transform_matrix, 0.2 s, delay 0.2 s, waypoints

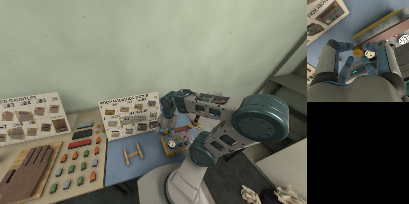R 343 -24 147, 0 0 -100, -97 -26 0, 42, tips 0 -30 157, 31 0 158, 0 30 157, -31 0 157. Base. Camera 21 142 724, 71 -19 -68, -25 -97 0
matrix: 0.261 -0.965 -0.001 0.343 -0.965 -0.261 0.000 -0.024 -0.001 0.001 -1.000 0.147; gripper: 0.042; thumb: 0.000 -0.030 0.157; index: 0.031 0.000 0.158; middle: 0.000 0.030 0.157; ring: -0.031 0.000 0.157
base: 0.000 0.000 0.000

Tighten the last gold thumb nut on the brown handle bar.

matrix: 0.266 -0.964 -0.001 0.343 -0.964 -0.266 0.000 -0.024 0.000 0.001 -1.000 0.146; thumb: 0.000 -0.031 0.157; index: 0.030 0.000 0.158
